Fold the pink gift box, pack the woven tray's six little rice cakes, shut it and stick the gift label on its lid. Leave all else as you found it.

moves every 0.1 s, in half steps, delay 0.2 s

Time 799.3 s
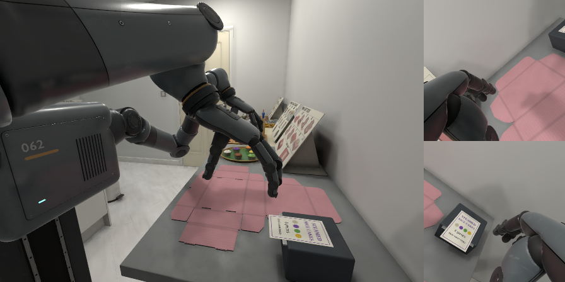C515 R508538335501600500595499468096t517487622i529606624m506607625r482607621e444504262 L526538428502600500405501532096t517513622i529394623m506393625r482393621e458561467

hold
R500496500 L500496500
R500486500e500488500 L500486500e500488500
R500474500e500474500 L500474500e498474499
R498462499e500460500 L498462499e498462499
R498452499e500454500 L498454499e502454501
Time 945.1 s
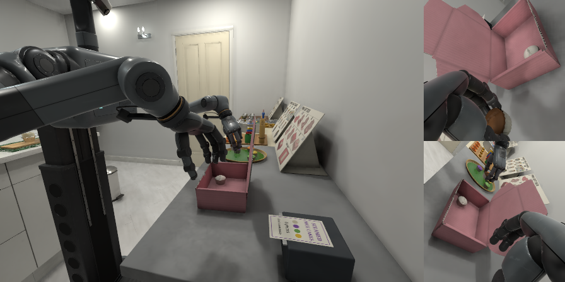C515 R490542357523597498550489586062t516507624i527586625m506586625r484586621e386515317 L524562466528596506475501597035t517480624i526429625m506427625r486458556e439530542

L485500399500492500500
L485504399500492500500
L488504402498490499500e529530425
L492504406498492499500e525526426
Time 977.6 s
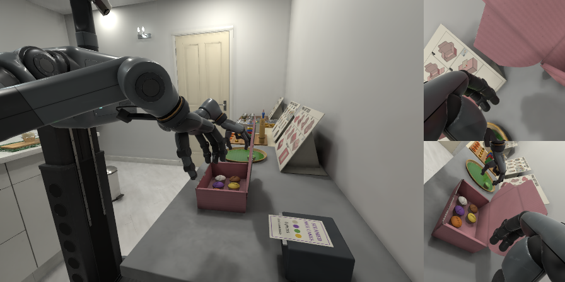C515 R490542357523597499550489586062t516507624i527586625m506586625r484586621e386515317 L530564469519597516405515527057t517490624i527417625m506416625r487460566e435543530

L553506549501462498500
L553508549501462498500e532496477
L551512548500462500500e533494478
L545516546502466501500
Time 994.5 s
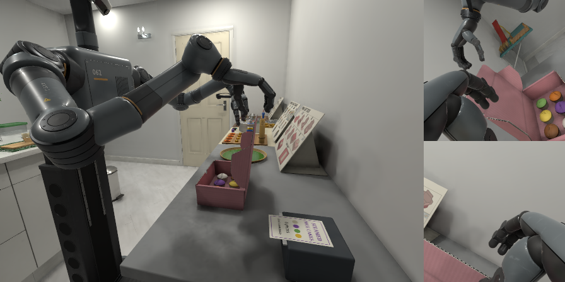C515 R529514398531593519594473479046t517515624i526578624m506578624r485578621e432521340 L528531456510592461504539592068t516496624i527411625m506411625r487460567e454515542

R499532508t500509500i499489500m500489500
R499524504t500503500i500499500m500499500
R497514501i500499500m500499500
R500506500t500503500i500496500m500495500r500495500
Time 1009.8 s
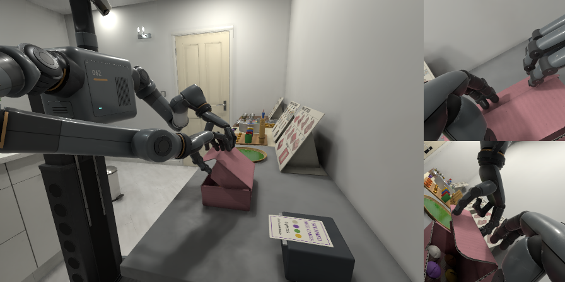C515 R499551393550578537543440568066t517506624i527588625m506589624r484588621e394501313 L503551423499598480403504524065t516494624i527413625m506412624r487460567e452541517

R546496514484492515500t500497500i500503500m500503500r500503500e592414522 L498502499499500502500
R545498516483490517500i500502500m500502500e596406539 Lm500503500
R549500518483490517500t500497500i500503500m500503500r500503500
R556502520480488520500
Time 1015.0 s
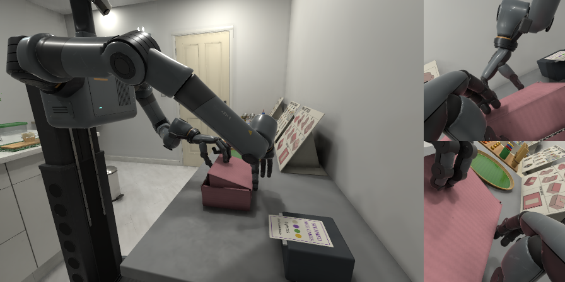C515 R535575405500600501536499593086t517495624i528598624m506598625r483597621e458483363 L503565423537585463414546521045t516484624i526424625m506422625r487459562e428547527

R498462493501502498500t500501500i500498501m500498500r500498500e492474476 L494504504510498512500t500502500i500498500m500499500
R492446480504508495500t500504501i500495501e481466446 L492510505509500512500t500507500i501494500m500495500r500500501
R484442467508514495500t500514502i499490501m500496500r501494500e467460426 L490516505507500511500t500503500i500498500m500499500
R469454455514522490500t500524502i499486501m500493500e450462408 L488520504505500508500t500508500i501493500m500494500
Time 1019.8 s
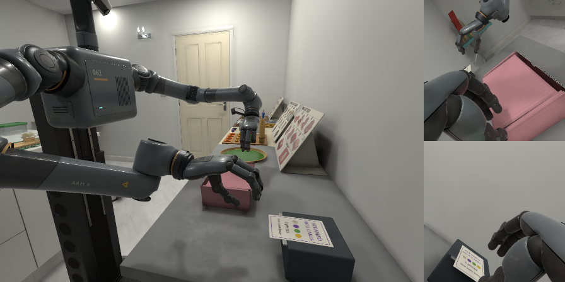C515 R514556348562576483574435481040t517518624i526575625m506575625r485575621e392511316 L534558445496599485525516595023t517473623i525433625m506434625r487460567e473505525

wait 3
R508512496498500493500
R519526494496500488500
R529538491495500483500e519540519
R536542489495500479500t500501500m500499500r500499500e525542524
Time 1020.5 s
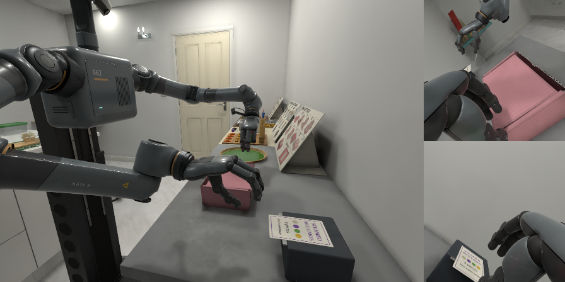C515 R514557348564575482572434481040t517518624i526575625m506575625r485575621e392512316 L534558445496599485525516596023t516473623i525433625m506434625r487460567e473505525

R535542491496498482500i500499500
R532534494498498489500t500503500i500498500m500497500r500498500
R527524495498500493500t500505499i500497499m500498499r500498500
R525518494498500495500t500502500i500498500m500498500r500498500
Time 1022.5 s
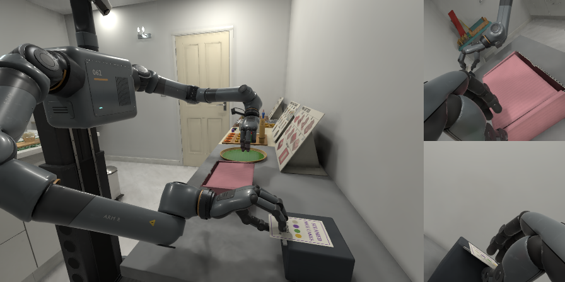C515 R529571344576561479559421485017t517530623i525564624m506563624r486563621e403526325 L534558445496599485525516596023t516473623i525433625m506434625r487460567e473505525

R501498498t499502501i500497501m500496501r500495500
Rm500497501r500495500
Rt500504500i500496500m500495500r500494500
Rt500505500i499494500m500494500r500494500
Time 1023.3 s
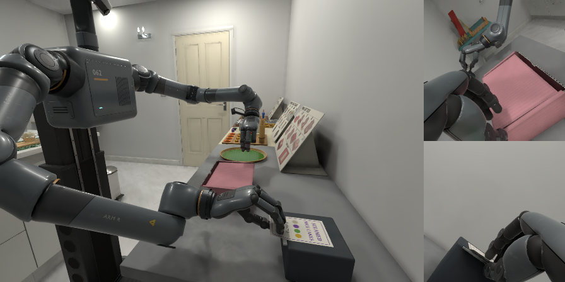C515 R529571344576561479559421485002t517537624i524556625m506555625r487554621e403526325 L534558445496599485525516596023t516473623i525433625m506434625r487460567e473505525

Rt502517493i499492496m500494496r500496498
Rt502517493i499491496r500495498
Rm500494497
R499502502
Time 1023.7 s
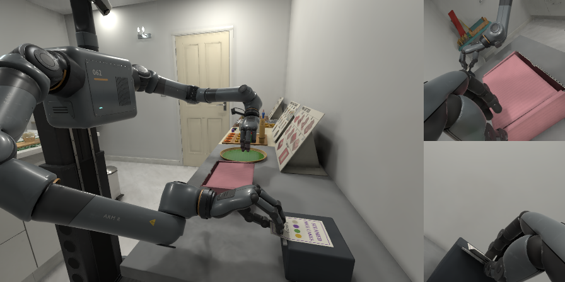C515 R529571344577561479559421485000t517539623i524554624m506555625r487552622e403526325 L534558445496599485525516596023t516473623i525433625m506434625r487460567e473505525

hold
Rm500494497
Rr500495498
hold
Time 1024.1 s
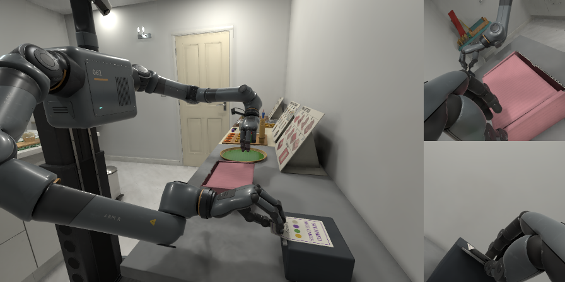C515 R529570344577561479559421485000t517540623i524554624m506554624r487552622e403526325 L534558445496599485525516596023t516473623i525433625m506434625r487460567e473505525

R497502501
R498494499
R500482500
R503472499
R507466498
R512460496
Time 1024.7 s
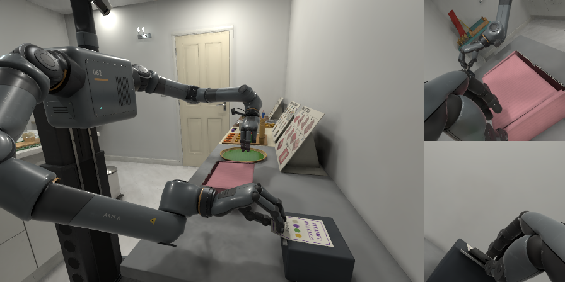C515 R530569343576561479559421485000t517541622i524554624m506554624r487550621e403525325 L534558445496599485525516596023t516473623i525433625m506434625r487460567e473505525

R516456497
R516452497e508480490
R513442498e507474488
R506430500e499472485
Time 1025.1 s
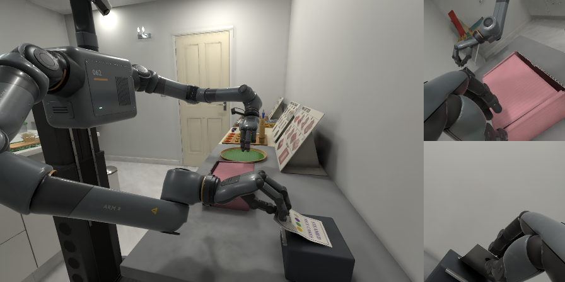C515 R532561343576561479559421485000t517542622i524554624m506554624r487547620e403523323 L534558445496599485525516596023t516473623i525433625m506434625r487460567e473505525

R498424510e495472483
R487446547e498490493
R477478587503500499500e505514508
R470496608e510530519
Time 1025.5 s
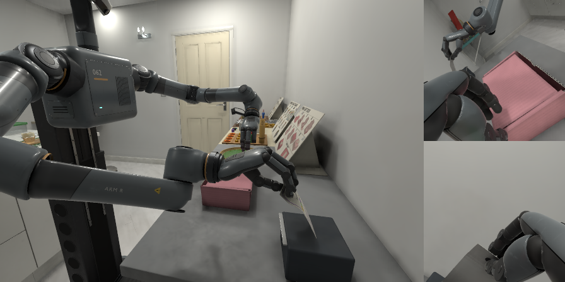C515 R533547343576561479559421485000t517542622i524554624m506554624r487547620e403517320 L534558445496599485525516596023t516473623i525433625m506434625r487460567e473505525

R471498611503500499500e516534525
R471502611t502513495m500494497e520540533
R473504609503500499500e524542539
R473506609e529544544
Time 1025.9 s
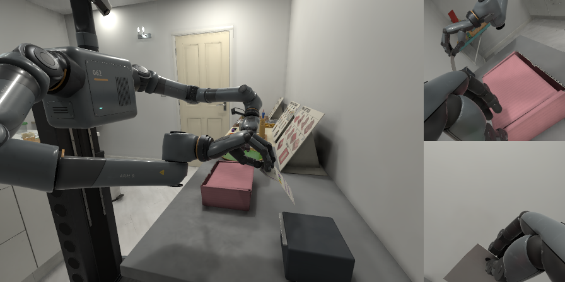C515 R528544364577561481559421484000t517542622i524554624m506554624r487547620e405522323 L534558445496599485525516596023t516473623i525433625m506434625r487460567e473505525

R476504608503500499500e529544549
R475502610503500499500e531542556
R473500609503500499500e531540560
R475500604e531536562
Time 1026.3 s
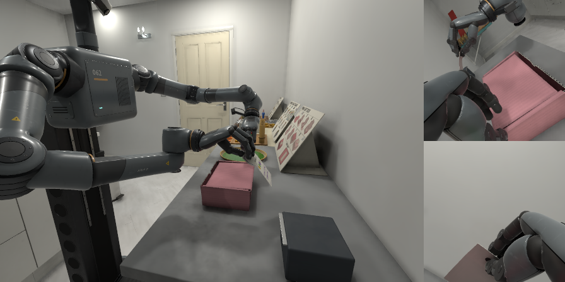C515 R522545387577561482558421482000t517542622i524554624m506554624r487547620e411531333 L534558445496599485525516596023t516473623i525433625m506434625r487460567e473505525

R478502596502500501500e529532561
R483502577e522522551
R487500553502500501500e515514535
R493500525
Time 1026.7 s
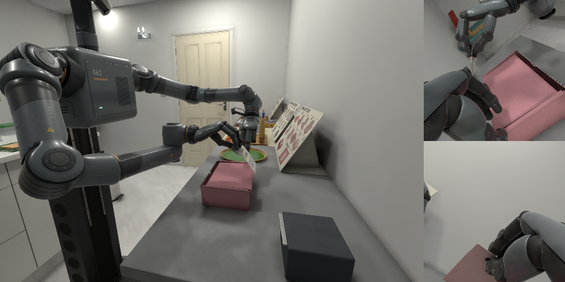C515 R517545410577561482558421481000t517542622i524554624m506554624r487547620e417539346 L534558445496599485525516596023t516473623i525433625m506434625r487460567e473505525

hold
R498500499
hold
hold
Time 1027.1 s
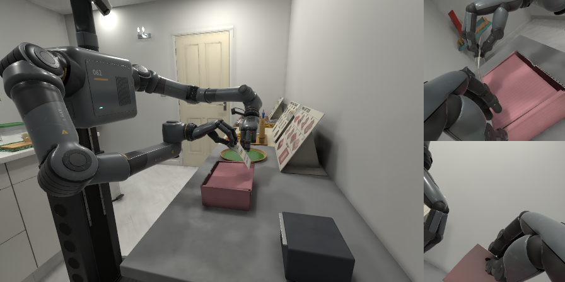C515 R515545417577561483558421480000t517542622i524554624m506554624r487547620e419541351 L534558445496599485525516596023t516473623i525433625m506434625r487460567e473505525

hold
R498514499496498501500
R494530500491498501500 L499500497
R494538500491498501500 L497500484503500499500
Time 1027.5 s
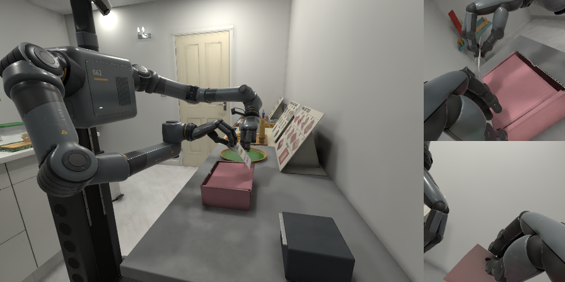C515 R515545417577561483558421480000t517542622i524554624m506554624r487547620e419541351 L534558445496599485525516596023t516473623i525433625m506434625r487460567e473505525

R494536500493500502500 L493502468505500498500
R492532499496500501500 L488504445508502496500
R489528502497500497500 L485504429510502497500
R484528503498500493500 L484506420512500496500
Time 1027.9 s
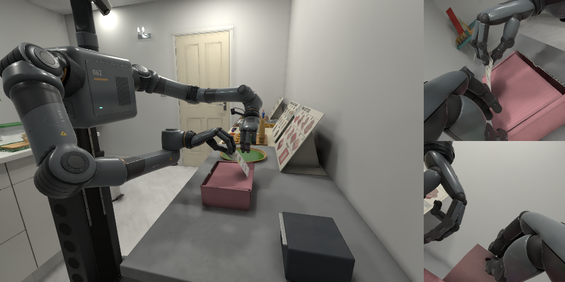C515 R513553417577561479559421486000t517542622i524554624m506554624r487547620e418542351 L533559441497599487525513596023t516473623i525433625m506434625r487460567e474505524

R480528503499500491500t503512496i499491497m500493497 L482508419512500496500
R479528505499498491500 L482514426510500497500
R478530507496498492500e496504501 L483520436507500498500e514502456
R483530505496500492500e499504504 L485526448
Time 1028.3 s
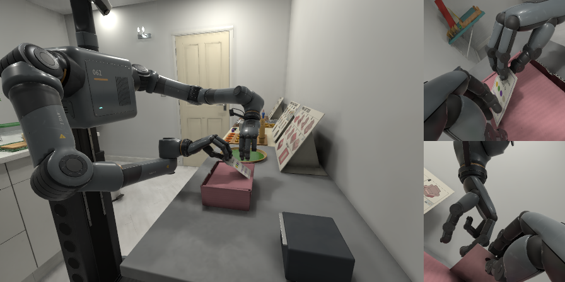C515 R510559418580556479555417487000t517541622i524553624m506553624r487547620e416543351 L529560424499600496526504596023t516473623i525433625m506434625r487460567e479506514

R488530504498500493500e497504508 L487528459501500498500
R488528504500500494500 L492526474
R488524504499500496500 L495524485
R493514502499500497500 L496522492
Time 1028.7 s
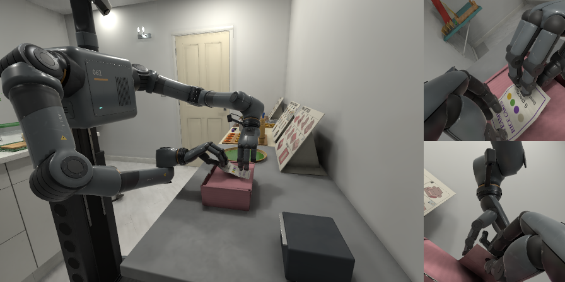C515 R507565419583551478550414489000t517541623i524553624m506553624r487547620e415544352 L526566414500600499526501596023t516473623i525433625m506434625r487460567e481508505

L496520499
L490514503
R500500500500500500500t501510496i500494497m500495497 L482516508
Rt500503499i500498499m500498499 L476518508
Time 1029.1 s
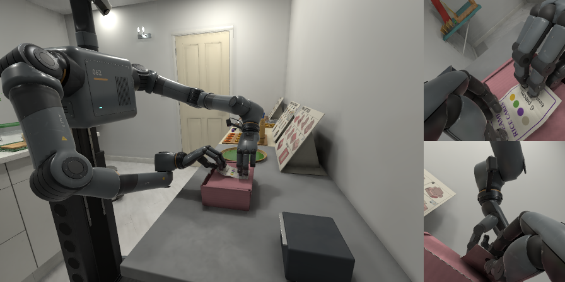C515 R505568419584550478548413489000t517541623i524553624m506553624r487547620e414545353 L526569412501600498526501596023t516473623i525433625m506434625r487460567e480509503

R503502499t500499500i500501500m500501500r500501500 L473518509t503500501
R504504499i500501500m500501500r500502500 Lm500499500
Rr500501500 L489518507t503500501
R501492498t500499500i500501500m500501500r500501500 Li500498501
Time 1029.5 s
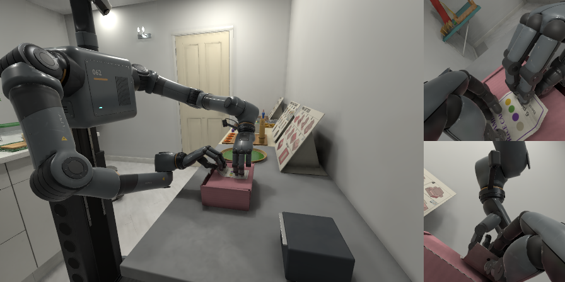C515 R506568419584550478548413489000t517540623i524554624m506554625r487548620e414545353 L522569413501600498526502597022t515473623i525435624m506434625r487460567e479510507

R498480499t500497500i500502500m500502500r500502500 Lt504501500
R496472501t500491500i501509500m500509500r499508500 Lt504501500i500497501
R493470502t500486499i501512500m500513500r499513501
R487466506t500488499r499511500
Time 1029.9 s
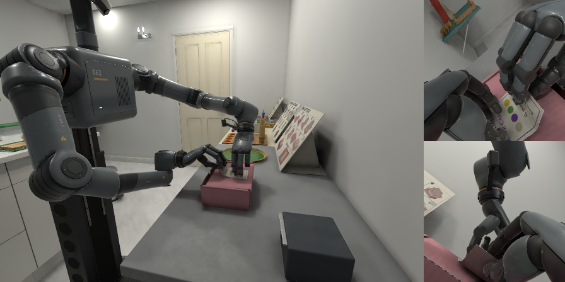C515 R506566419584550478549413489005t517534624i524556624m506556624r487550620e414545353 L522569413501600498526502596023t517473624i525435624m506433624r487460567e479510507

R484464509t501493498r499510501 L498520506i500495501
R485466507r499507501 Lt498501500
R485470507t500502499e502496494 Lt495502500
R487478506t500506499 Lt494503501
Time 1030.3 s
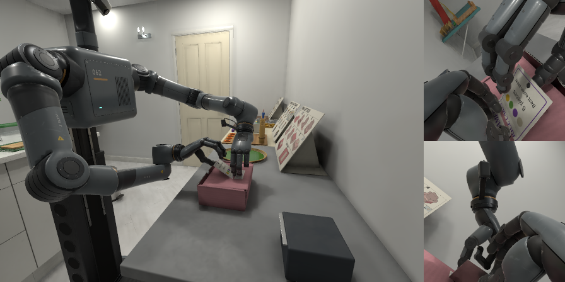C515 R504559419584550478548413489035t517517623i525567624m506568624r486565621e413544351 L521570413500600498526502596022t522472623i525433625m506433624r487460567e479510508

Rt500510499r500501500 Lt495502500i500499500
Rt500511499 Lt496498500i500502500m500501500r500500499
Rt500512499 Lt497494499i500505499m500503499r500500497
Rt500512499 Lt498491498i500506499m500505499
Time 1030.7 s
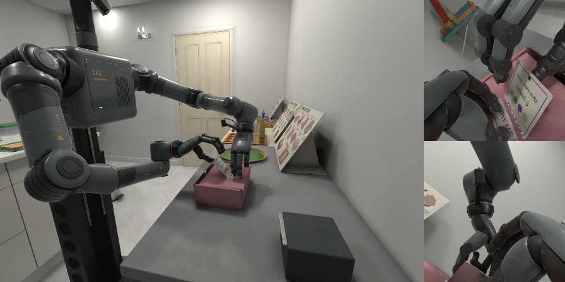C515 R502557420584549478548413489035t517516623i525568624m506568625r486568621e414544351 L521570413500600498526502596022t520471623i525432625m506433624r487460567e479510508

R495494502t500512499 Lt498492498m500504499r500500497
R492486504t500511498 Lt498496499m500501500r500500497
R488476504t500511498 Lt499501500i500501500m500499500r500500497
R485468507 Lt499504501i500498501m500498501r500500497
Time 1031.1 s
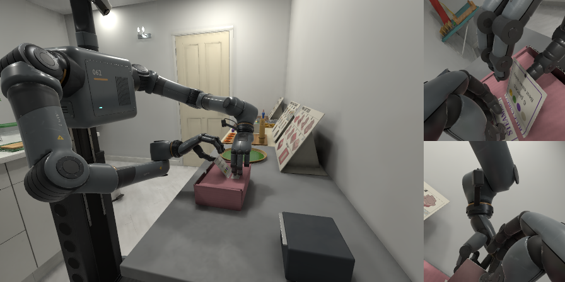C515 R502556420584549478548413489029t517522624i525568624m506568625r486568621e413544350 L521570413500600498526502596011t518465622i525436624m506438623r487460563e479510507

R487468508t501511498 Lt499506502m500498501r500499498
R492480505 Lt499508502i501493502m500497501r500500506
Li501491503r500500506
R503500499t500501500 Lt499507502i500497501m500497501r500500505
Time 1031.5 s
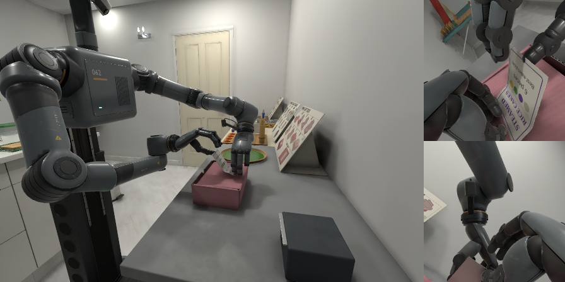C515 R499550421584549478548413489022t517530623i525568624m506568625r486568621e413544350 L521570413500600497526502596014t518468622i525438623m506436624r487459560e479510507

Rt500498500 Lt499508502i500497501m500497501r500500502
Rt500496501 Lt499509502i500496501m500497501
Rt500495501 Lt499510502m500497501
R504504501t500495501 Lt499511502i500495501
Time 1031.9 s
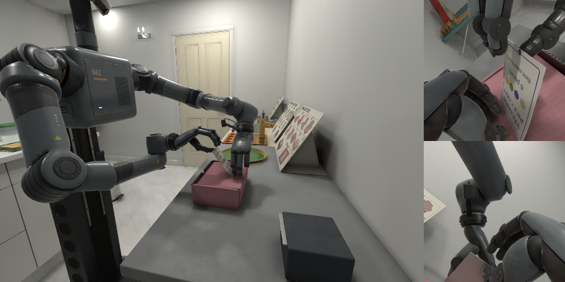C515 R499550421584550478548413489020t517532622i525568624m506568625r486568621e413544350 L521570413501600498526502596016t517468623i525435624m506435624r487460567e479510507

R506504502t500495501 Lt499512502m500497502
Lt499513502i500495501
Rt500497500 Lt499513502m500497502
Rt500498500 Lt498513502
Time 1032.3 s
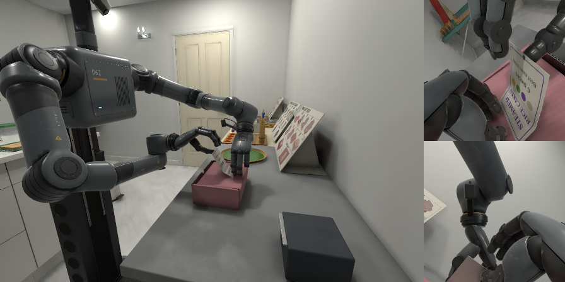C515 R499550421584550478548413489025t517526623i525568624m506568625r486568621e413544350 L521570413501600498526502596019t517469623i525434625m506434624r487460567e479510507

Lm500496502
Lm500495501
Lt498512501
hold
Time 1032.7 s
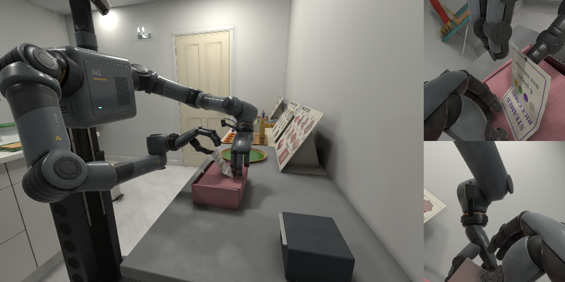C515 R499550421584550478548413489028t517524623i525568624m506568625r486568621e413544350 L521569413501600498526502596023t517472624i526431625m506434625r487460567e479510507

L502510507i500501500
L504494508
L509478512t500498500i500503499m500501500
L519462518500504500500t502485498i500506499m500506498r500500498
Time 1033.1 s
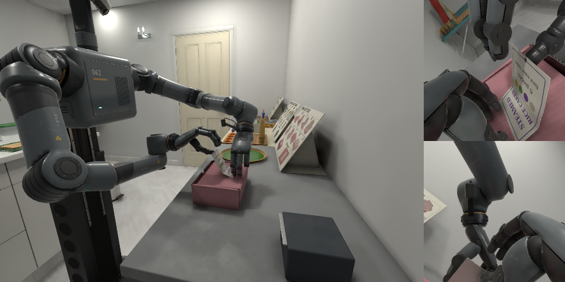C515 R500550421584550478548413489028t517524624i525568624m506568625r486568621e413544350 L521569413501600498526501596032t516479624i526431625m506431625r487460567e479510507

R501498498t500501500 L524458521500506500500t503477495i499508498m500510497r500500497
R505496498 L529464521500506500500t502480495i499508498m500509497r500500497
R512496496 L522478516t500505501i500496501m500497501r500500502
R517496495t499500500 L512490507t499512503
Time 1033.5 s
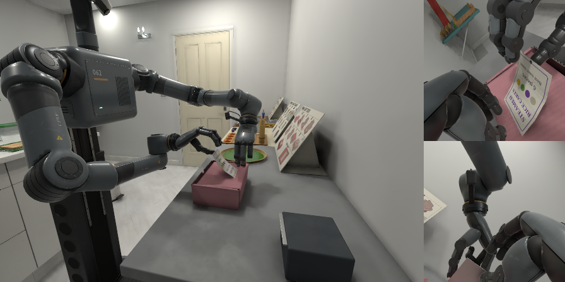C515 R500550421584550478548413489027t517524624i525568624m506568625r486568621e413544350 L525562417501600498529501596010t518464621i525438624m506438623r487460565e480507509

R517498493t499500500
R517500493
R515502493
R515500495
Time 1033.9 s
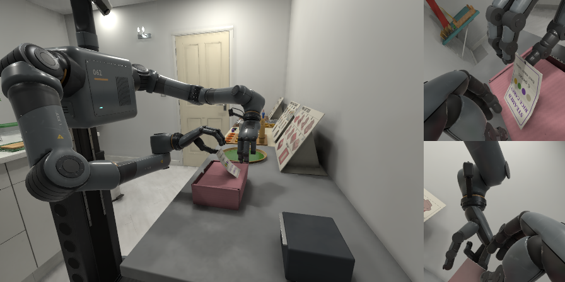C515 R504550420584550478548413489027t516525623i525568624m506568625r486568621e414543350 L528560419500600498530502595022t517472623i525433625m506433624r487460567e480506508

R511500498
R506500500
Rt501500500
hold
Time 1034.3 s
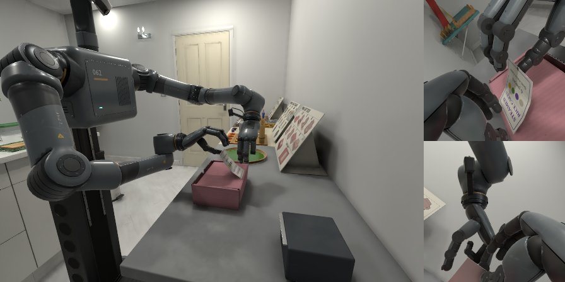C515 R507550419584550478549413489027t516525623i525568624m506568625r486568621e415543350 L528560419500600498530501595023t517473623i525433625m506433624r487460567e481506508

hold
hold
hold
R496498499
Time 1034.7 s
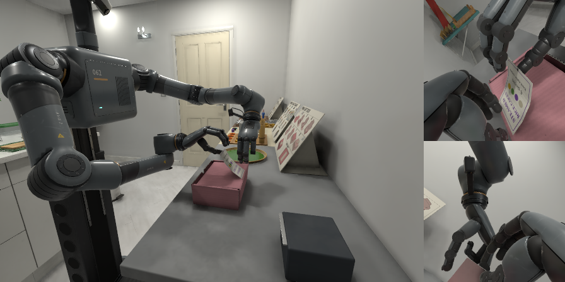C515 R507550419584550478548413489027t517525624i525568624m506568625r486568621e415543350 L527560419500600498530501595023t517473623i525433625m506433624r487460567e481506508

hold
hold
R499500502
hold
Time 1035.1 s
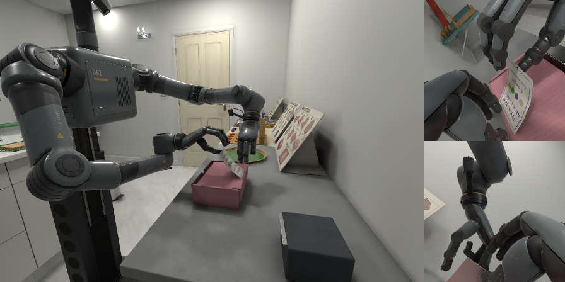C515 R506549419584550478548413489027t517525624i525568624m506568625r486568621e415543350 L527560419500600498530501595023t517473623i525433625m506433624r487460567e481506508

hold
hold
hold
R496504501 L497500497
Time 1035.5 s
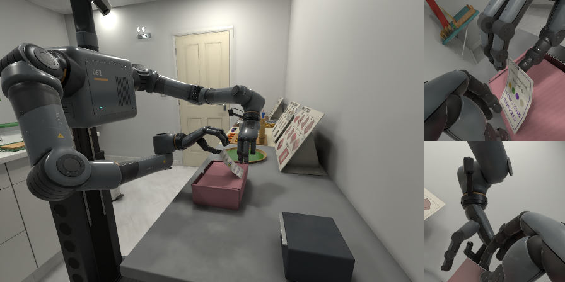C515 R506550419584550478549413489027t517525624i525568624m506568625r486568621e415543350 L528560419500600498530501595023t517473623i525433625m506433624r487460567e481506508

R491510501t500501500r500498500e503500499 L492502493
R486518503t500505500i500498500m500499500r500495500e499502502 L483504488
R483524507t500507499i500497500m500498500 L476506483
R481530506t500506499r500496500 L477510481
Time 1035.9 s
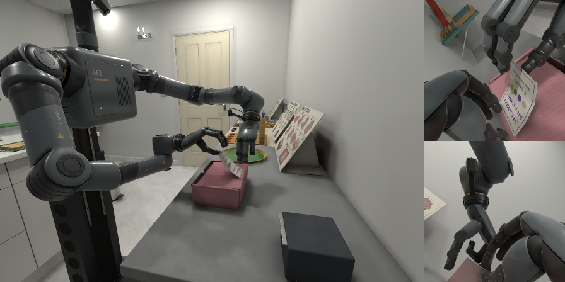C515 R505551419584550478548413489026t517525624i525568624m506568625r486567621e415543350 L526560418500600498530502595023t517473623i525433625m506433624r487460567e481506508

R482532504t500505499i500497500m500497500r500497500 L479514482e502500494
R483532505i500497499r500497500 L484520486
R488534504t500503499m500498499 L489526494
R490530503i500498499m500498499r500498500 L494528498
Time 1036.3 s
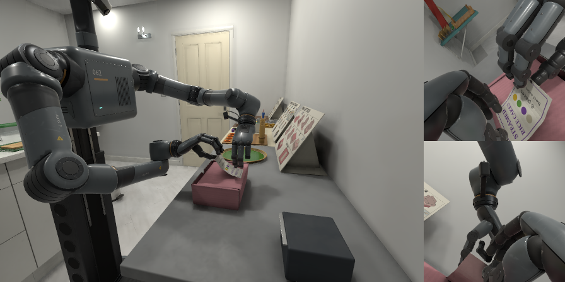C515 R501557420584550478548413489016t517532623i525564624m506565625r486562621e413544351 L522563414500600499530501595023t517473623i525433625m506433624r487460567e480507508

R493524502t500502500i500499500 L497526501
R497518501m500499500 L497526501
R499510502t500501500i500499500 L498524499
R497508501499500497500t500502500i500498500m500499500r500499500 L500516500
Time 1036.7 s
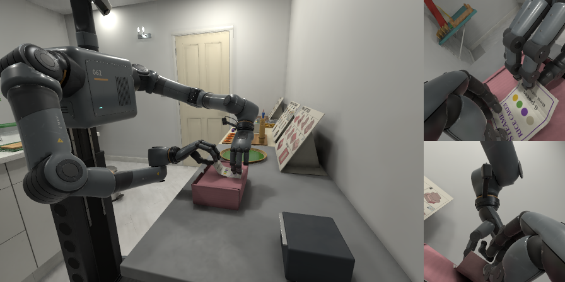C515 R499563421584550478548413489011t517535622i525562624m506563624r486559621e411546352 L521569413500600498530501595023t517473623i525433625m506433624r487460567e480509507

R497510501499500496500t500494502i500502501m500500501r500504500 L501512503i500499500
R502510501499500496500t500493502 L501504503
R502510501499500497500t500492502 L499494502
R502510501497500497500 L490488503
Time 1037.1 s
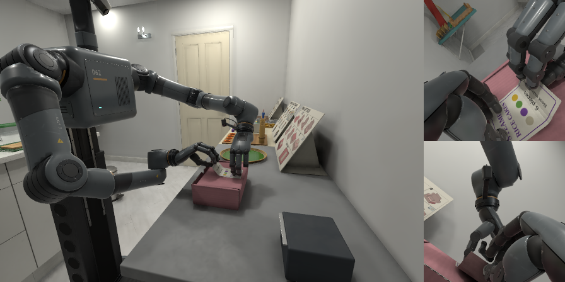C515 R498565421585548478546412489013t517533623i525562624m506563624r486561621e411546353 L520569413501600498530501595024t517473623i525434625m506433624r487460567e479510507

R500508500498500495500t500495501 L478486503
L464492504
L460498505
R500500500t500500499 L467506503
